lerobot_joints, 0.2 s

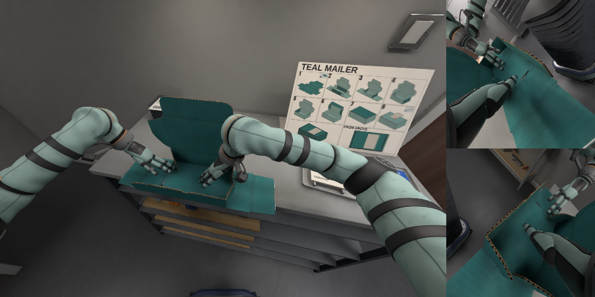R joints 82 36 -55 106 109 -108 42, 453 -9 864, -9 -34 -94, 27 90 -35, 25, tips 47 87 62, 23 121 81, 4 129 86. L joints 55 62 -27 95 128 -104 -33, 528 258 851, 15 12 -98, 15 98 14, 24, tips 46 -88 62, 22 -121 81, 4 -127 87. Torso joints 156. Base. Head 0 31. Camera 209 1 1269, 70 0 -71, 0 -100 0
{"right_j1.pos": 81.6, "right_j2.pos": 35.6, "right_j3.pos": -54.7, "right_j4.pos": 106.2, "right_j5.pos": 109.3, "right_j6.pos": -107.5, "right_j7.pos": 42.3, "right_grip.pos": 31, "right_thumb_x.pos": 47.1, "right_thumb_y.pos": 87.3, "right_thumb_z.pos": 62.3, "right_index_x.pos": 22.6, "right_index_y.pos": 121.0, "right_index_z.pos": 81.2, "right_middle_x.pos": 3.7, "right_middle_y.pos": 128.7, "right_middle_z.pos": 86.0, "left_j1.pos": 55.4, "left_j2.pos": 62.2, "left_j3.pos": -27.4, "left_j4.pos": 95.5, "left_j5.pos": 128.4, "left_j6.pos": -103.9, "left_j7.pos": -32.7, "left_grip.pos": 29, "left_thumb_x.pos": 46.1, "left_thumb_y.pos": -87.6, "left_thumb_z.pos": 62.3, "left_index_x.pos": 22.5, "left_index_y.pos": -120.6, "left_index_z.pos": 81.2, "left_middle_x.pos": 4.1, "left_middle_y.pos": -127.3, "left_middle_z.pos": 87.0, "t1.pos": 155.8, "forward.pos": 0.0, "left.pos": 0.0, "turn_left.pos": 0.0, "pan.pos": -0.1, "tilt.pos": 31.4}

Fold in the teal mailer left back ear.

{"right_j1.pos": 82.8, "right_j2.pos": 34.9, "right_j3.pos": -56.8, "right_j4.pos": 104.3, "right_j5.pos": 111.2, "right_j6.pos": -109.3, "right_j7.pos": 43.1, "right_grip.pos": 13, "right_thumb_x.pos": 46.6, "right_thumb_y.pos": 87.4, "right_thumb_z.pos": 62.2, "right_index_x.pos": 22.7, "right_index_y.pos": 120.4, "right_index_z.pos": 80.8, "right_middle_x.pos": 3.7, "right_middle_y.pos": 113.8, "right_middle_z.pos": 99.0, "left_j1.pos": 55.8, "left_j2.pos": 61.9, "left_j3.pos": -27.7, "left_j4.pos": 95.4, "left_j5.pos": 128.3, "left_j6.pos": -103.8, "left_j7.pos": -32.4, "left_grip.pos": 31, "left_thumb_x.pos": 46.5, "left_thumb_y.pos": -87.8, "left_thumb_z.pos": 62.4, "left_index_x.pos": 23.0, "left_index_y.pos": -121.0, "left_index_z.pos": 81.0, "left_middle_x.pos": 3.7, "left_middle_y.pos": -129.1, "left_middle_z.pos": 85.2, "t1.pos": 155.2, "forward.pos": -0.2, "left.pos": 0.0, "turn_left.pos": 0.0, "pan.pos": -0.2, "tilt.pos": 31.4}
